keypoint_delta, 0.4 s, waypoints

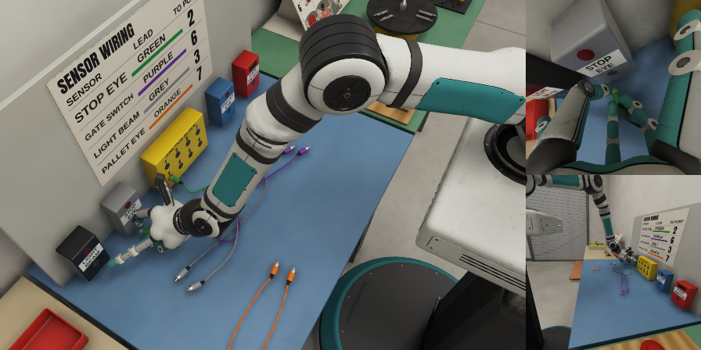R -273 910 489, -70 67 24, 64 74 -21, 19, tips 0 -16 147, 109 -36 132, 11 14 148, -12 14 148, -112 -36 130. Base. Camera 958, -1 82 58, 100 1 0

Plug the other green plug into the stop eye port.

R499489491521511525499488527t500500500i505499496m487497494r513496495l500500500 B500500500
